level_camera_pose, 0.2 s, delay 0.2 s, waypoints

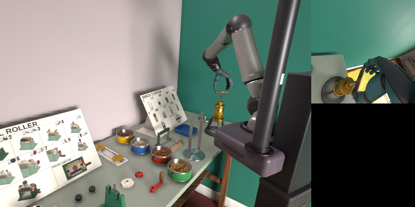R 438 263 1227, 0 100 0, 100 0 9, 65, tips 15 7 124, 21 87 126, 4 87 125, -12 87 122, -28 89 109. Base. Camera 582, 1 30 96, 100 -2 0
R609566557500600500600500509065t500500500i500500500m500500500r500500500l500500500 B500500500

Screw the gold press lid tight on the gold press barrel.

R609566556500600500551500586065t500499500i500501500m500501500l500499500
